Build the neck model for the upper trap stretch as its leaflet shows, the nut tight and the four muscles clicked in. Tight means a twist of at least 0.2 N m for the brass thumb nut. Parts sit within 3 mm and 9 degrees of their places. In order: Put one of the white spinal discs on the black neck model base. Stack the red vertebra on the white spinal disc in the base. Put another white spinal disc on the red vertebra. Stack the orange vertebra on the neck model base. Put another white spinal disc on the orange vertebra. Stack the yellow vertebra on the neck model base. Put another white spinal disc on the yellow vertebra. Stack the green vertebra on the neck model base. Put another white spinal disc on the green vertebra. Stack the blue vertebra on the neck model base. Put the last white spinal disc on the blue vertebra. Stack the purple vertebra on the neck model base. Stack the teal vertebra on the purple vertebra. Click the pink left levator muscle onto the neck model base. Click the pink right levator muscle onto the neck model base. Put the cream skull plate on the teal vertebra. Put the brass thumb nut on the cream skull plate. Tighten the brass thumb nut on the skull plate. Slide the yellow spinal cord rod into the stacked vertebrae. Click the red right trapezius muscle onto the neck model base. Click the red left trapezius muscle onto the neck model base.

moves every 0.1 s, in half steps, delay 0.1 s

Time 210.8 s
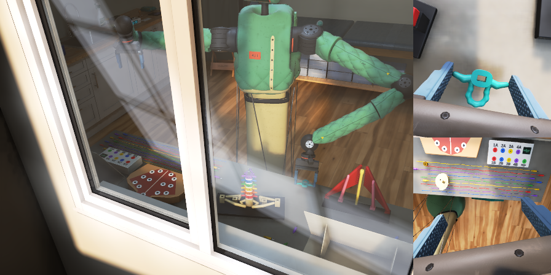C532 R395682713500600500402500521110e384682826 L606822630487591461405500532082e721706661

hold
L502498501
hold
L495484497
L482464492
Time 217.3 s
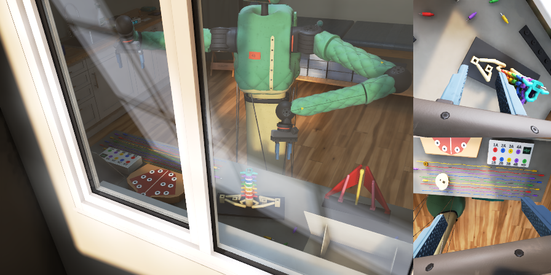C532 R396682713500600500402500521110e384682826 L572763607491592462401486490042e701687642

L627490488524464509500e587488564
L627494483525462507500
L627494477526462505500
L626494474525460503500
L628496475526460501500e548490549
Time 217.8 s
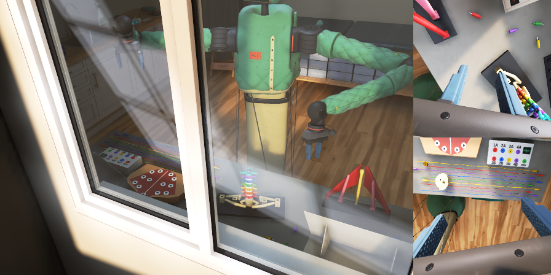C532 R395682713500600500402500521110e384682826 L609761603493598482414485452042e725685660

L629494473525458498500e542486543
L630494472524458496500e533492537
L626500470522460495500e524496529
L624510469519462493500e520500524
L621526466512464492500e515504520
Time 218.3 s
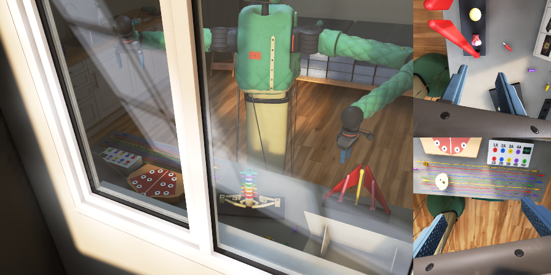C532 R395682713500600500402500521110e384682826 L638760596498600500435499424042e737682673

L613542466507468494500e512506517
L596554469502478496500
L575558475500488496500
L547554484
L520542494
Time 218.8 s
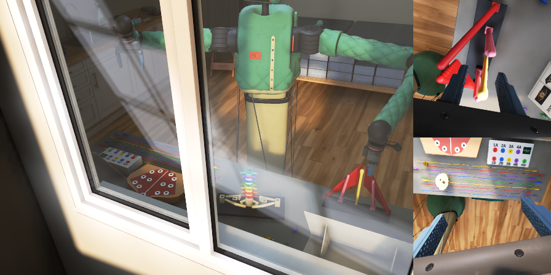C532 R396682713500600500402500521110e384682826 L665772587501600507455507411042e741684679

L506524501
hold
hold
hold
hold
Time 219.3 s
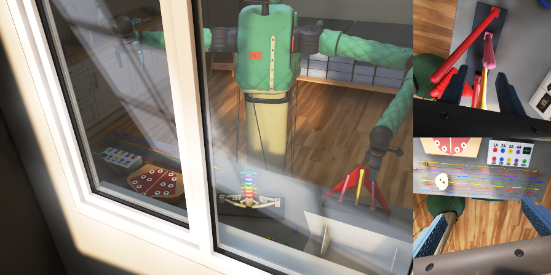C532 R395682712500600500402500521110e384682826 L668778586502600507455507411042e741686679

L502498501
L503506499
L505522494
L508536493
L509548491500502500500
L508550493
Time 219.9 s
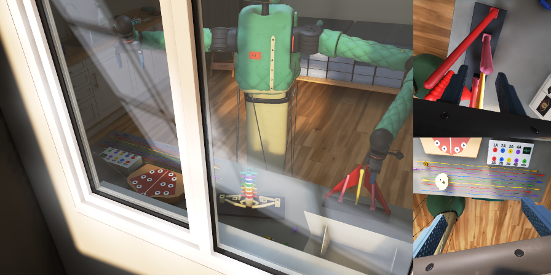C532 R395682713500600500402500521110e384682826 L668781585502600507455507411042e740687678

L506546496499502502500e484514482
L504534500e486506483
L504522502e486508483
L501514503
hold
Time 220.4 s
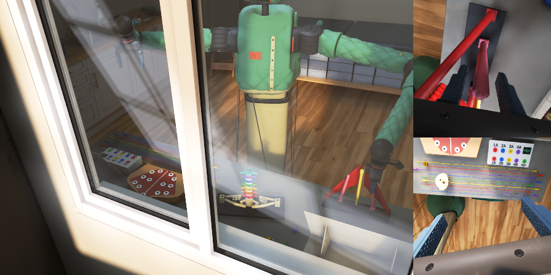C532 R396682712500600500402500521110e384682826 L669793584501600507454506411042e738690675

hold
L502498501500500500460
L502498501500500500460
L502498501500500500460
L501498503500500500462
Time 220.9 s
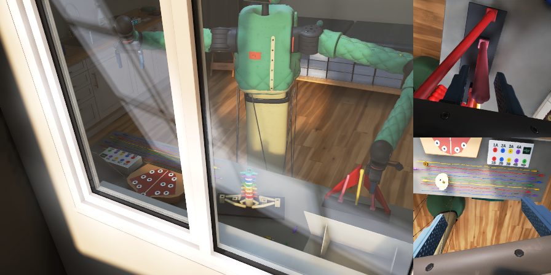C532 R395682712500600500402500521110e384682826 L669794584501600507454506411027e737690675

hold
hold
L504494502
L504480502
L501464503
L501452503
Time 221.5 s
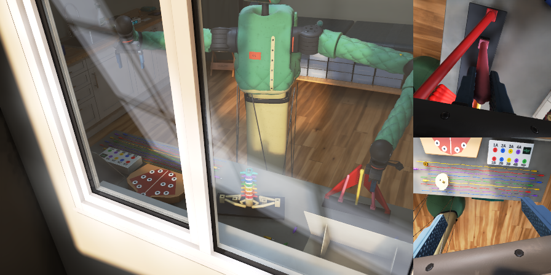C532 R395682712500600500402500521110e384682826 L669793584501600507454507411019e738690675

L501450503
L501466503
hold
L502498501
hold
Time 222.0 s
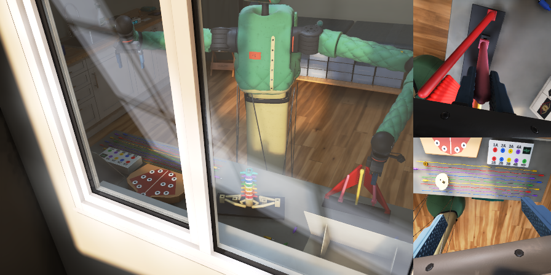C532 R395682713500600500402500521110e384682826 L669784584501600506454506411019e740687677

L501496498
L489488486
L471480471
L436478457500500504500
L408480456501500507500e440504430
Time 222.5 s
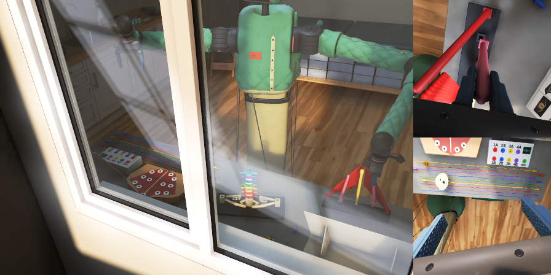C532 R396682713500600500402500521110e384682826 L666782581501600507454507411019e737688674

L385486473500496509500
L376490496500492509500
L371496518500490509500
L375498528501488507500e446514451
L377504534502486505500e445514453
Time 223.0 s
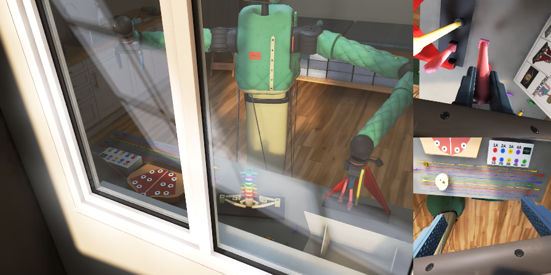C532 R395682712500600500402500521110e384682826 L637780575494600508458504409019e725690661

L381504533502486505500e442518454
L379504534503486503500e437516451
L378496532502486501500e429512448
L377490529501486498500e421514446
L382486527500488496500e417508446
